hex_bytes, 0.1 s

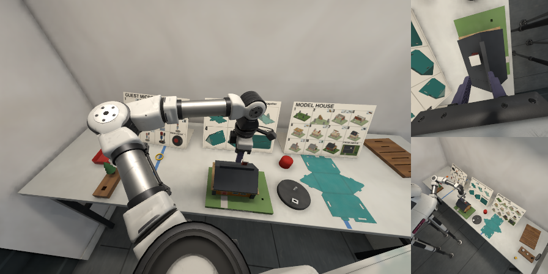R 131 434 341, 0 100 -1, -10 -1 -99, 39. Base. Camera 651, 0 70 71, 100 0 0

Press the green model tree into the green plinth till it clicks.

6D880F80F8008008009E8800800800
